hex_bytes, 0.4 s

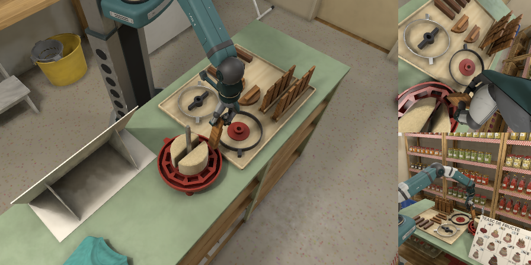R 59 834 587, -44 79 -42, 66 61 44, 8, tips 18 30 106, 18 61 108, 6 45 63. Base. Camera 992, 0 83 56, 100 0 0

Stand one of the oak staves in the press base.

8188089187F2807859FFF800800800800800800800800800800800800
